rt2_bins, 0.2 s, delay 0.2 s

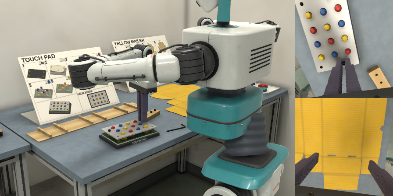R 331 -347 949, 0 0 -100, -97 23 0, 126. L 350 74 875, 0 0 -100, 95 -31 0, 8. Base. Camera -446 1027 1354, 60 -74 -30, -78 -63 0

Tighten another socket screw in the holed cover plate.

0 128 128 128 128 128 128 5 129 128 128 128 128 43 243 128 128 128
